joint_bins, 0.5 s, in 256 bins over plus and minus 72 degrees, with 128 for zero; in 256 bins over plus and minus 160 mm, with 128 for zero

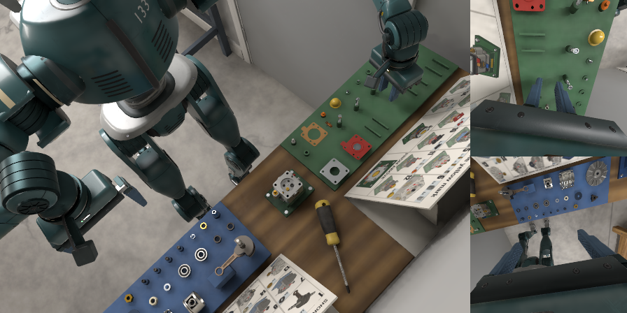R joints 95 57 -65 121 -71 113 -111, 348 -229 298, 0 0 -100, 0 -100 0, 110. L joints 74 70 -86 94 -96 79 -77, 447 404 56, 0 0 -100, -98 21 0, 26. Torso joints 480. Base. Camera 692 -94 888, -42 14 -89, 66 72 -20

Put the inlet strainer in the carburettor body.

128 128 128 128 128 128 128 255 129 132 122 108 134 121 100 60 127 128 128 128
